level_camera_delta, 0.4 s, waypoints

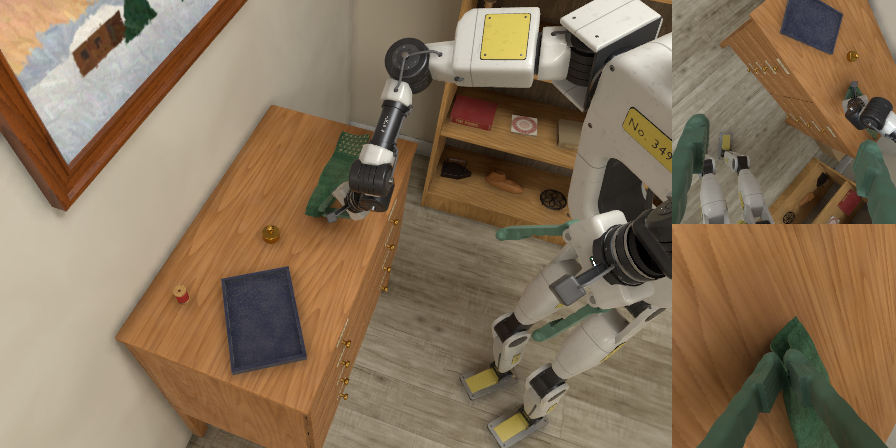R -27 1202 937, -51 76 39, -60 -65 46, 2. L 256 626 364, -34 89 31, -29 -41 87, 124. Camera 1242, 0 81 59, 100 0 0

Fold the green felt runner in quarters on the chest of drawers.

R517521483500500499498 L500501500500500500500
